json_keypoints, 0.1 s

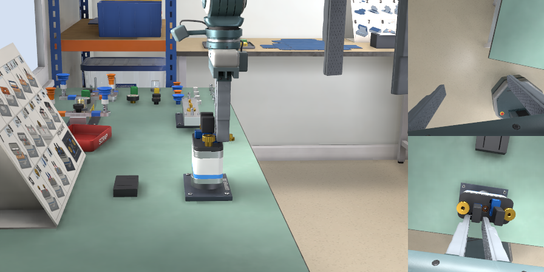R 602 -53 119, 0 0 -100, -34 -94 0, 24. L 622 403 308, 0 0 -100, 0 -100 0, 128. Base. Camera 1125 1062 439, -39 -89 -26, -92 40 1
{"right": {"points": [601.8, -53.3, 239.3, 609.5, -32.4, 119.3, 594.3, -74.2, 119.3]}, "left": {"points": [622.1, 403.6, 427.6, 621.8, 329.4, 307.7, 621.7, 477.4, 307.4]}, "base": [0.0, 0.0, 0.000]}

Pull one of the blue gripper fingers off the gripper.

{"right": {"points": [601.6, -53.4, 239.4, 609.3, -32.5, 119.4, 594.1, -74.3, 119.4]}, "left": {"points": [622.1, 403.6, 427.4, 622.0, 329.5, 307.5, 621.8, 477.5, 307.4]}, "base": [-0.2, 0.0, 0.001]}
